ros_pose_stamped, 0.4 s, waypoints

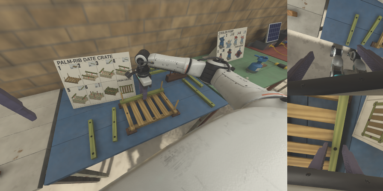R 517 -240 856, 0 0 -100, 99 -10 0, 42. L 361 220 1118, 0 0 -100, 34 -94 0, 128. Base. Camera 139 -38 1331, 58 -32 -75, -48 -88 0
right_pose: {position: {x: 0.5165, y: -0.2395, z: 0.8560}, orientation: {x: 0.742, y: 0.670, z: -0.002, w: 0.001}}
right_gripper: {position: 0.0425}
left_pose: {position: {x: 0.3608, y: 0.2204, z: 1.1180}, orientation: {x: -0.985, y: -0.172, z: 0.000, w: 0.001}}
left_gripper: {position: 0.1280}
base: {forward: 0.0000, left: 0.0000, turn_left: 0.000}

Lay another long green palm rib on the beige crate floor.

right_pose: {position: {x: 0.5103, y: -0.2498, z: 0.9338}, orientation: {x: 0.757, y: 0.654, z: -0.002, w: -0.002}}
left_pose: {position: {x: 0.3607, y: 0.2204, z: 1.1180}, orientation: {x: -0.985, y: -0.172, z: 0.000, w: 0.001}}
base: {forward: -0.0003, left: 0.0000, turn_left: 0.000}
